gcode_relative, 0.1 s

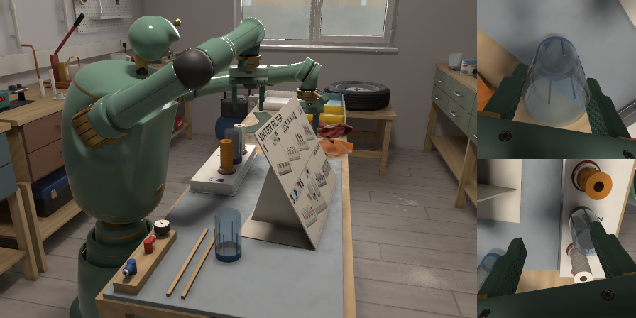R 461 25 252, 0 0 -100, -97 -26 0, 67. L 624 210 126, 1 0 -100, -87 -50 -1, 58. Base. Camera 707 -1131 539, -22 91 -36, 97 23 0

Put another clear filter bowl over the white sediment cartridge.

T2 G91 G1 X-14.5 Y0.2 Z1.1 A0.0 B0.0 C0.0 S52.1
